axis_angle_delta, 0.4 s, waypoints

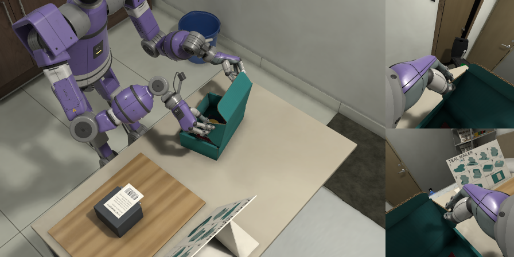R 561 -4 989, 57 52 -64, 67 -74 0, 0, tips 17 39 124, 26 55 127, 6 51 123, -10 43 56. L 528 230 991, 69 -34 -64, -44 -90 0, 0, tips 17 -40 124, 24 -57 126, 7 -53 124, -10 -43 55. Base. Camera 1158 -830 2246, -39 49 -78, 80 60 -3

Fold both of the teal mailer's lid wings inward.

right position: -2.9 2.0 -1.6; rotation: 0.08 -0.83 -0.55 3.7; thumb: -0.1 1.4 -0.5; index: -0.3 -1.2 -0.4; middle: 0.0 0.0 0.1; ring: 0.0 0.0 0.0
left position: -2.3 -2.4 -1.5; rotation: 0.15 -0.93 0.34 3.8; gripper: 0.0; thumb: -0.1 -1.4 -0.5; index: -0.2 1.0 -0.3; middle: -0.1 0.5 -0.2; ring: 0.0 0.0 0.0
base: 0.0 0.0 0.0
